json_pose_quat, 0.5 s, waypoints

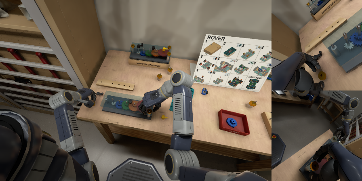R 403 6 85, 0 0 -100, -34 94 0, 33, tips 15 23 124, 24 71 125, 6 72 125, -10 40 66, -21 39 59. L 412 346 33, 0 0 -100, -100 1 0, 34, tips 15 -23 125, 24 -71 125, 6 -72 126, -10 -40 66, -21 -39 60. Base. Head 12 55. Camera 103 16 685, 56 12 -82, 21 -98 0
{"right": {"position": [0.403, 0.006, 0.085], "rotation": [0.000, -0.174, 0.985, 0.000], "gripper": 0.033, "thumb": [0.015, 0.023, 0.124], "index": [0.024, 0.071, 0.125], "middle": [0.006, 0.072, 0.125], "ring": [-0.010, 0.040, 0.066], "little": [-0.021, 0.039, 0.059]}, "left": {"position": [0.412, 0.346, 0.033], "rotation": [0.002, -0.705, 0.709, 0.000], "gripper": 0.034, "thumb": [0.015, -0.023, 0.125], "index": [0.024, -0.071, 0.125], "middle": [0.006, -0.072, 0.126], "ring": [-0.010, -0.040, 0.066], "little": [-0.021, -0.039, 0.060]}, "base": [0.000, 0.000, 0.000], "head": [0.209, 0.961]}

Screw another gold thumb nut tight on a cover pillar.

{"right": {"position": [0.403, 0.007, 0.084], "rotation": [0.000, -0.173, 0.985, 0.000], "gripper": 0.020, "thumb": [0.015, 0.028, 0.124], "index": [0.024, 0.063, 0.125], "middle": [0.007, 0.063, 0.125], "little": [-0.021, 0.040, 0.058]}, "left": {"middle": [0.006, -0.071, 0.126]}, "head": [0.208, 0.959]}
